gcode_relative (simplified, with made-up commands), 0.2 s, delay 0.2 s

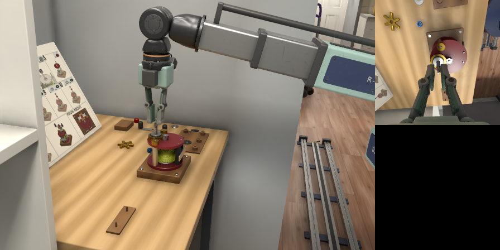R 712 -16 141, 0 0 -100, -98 21 0, 12. Base. Camera 557 847 466, 8 -93 -36, -99 -10 4

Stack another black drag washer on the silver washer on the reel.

G91 G1 X0.1 Y0.4 Z-1.7
